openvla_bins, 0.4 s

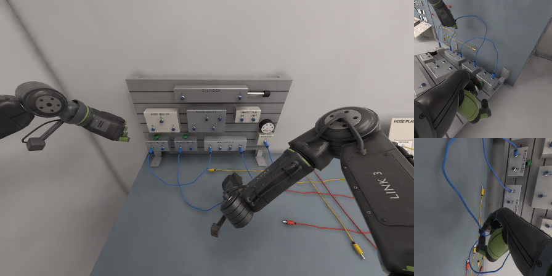R 134 212 558, 63 36 69, -52 -46 72, 4, tips 17 31 106, 19 56 108, 7 45 63, -11 43 56, -22 42 51. L -338 -17 515, -30 5 95, -86 -43 -25, 13, tips 17 -27 107, 17 -67 108, 6 -43 74, -10 -41 66, -21 -39 60. Base. Head 0 37. Camera 1442, 0 -80 -61

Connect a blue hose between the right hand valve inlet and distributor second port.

121 109 138 124 97 103 0 128 128 128 128 128 128 128 128 128 128 128 128 128 128 128 128 128 128 128 128 128 35 128 128 128 128 128 128 128 128 128 128 128 128 128 128 128 128 128 128 128 128
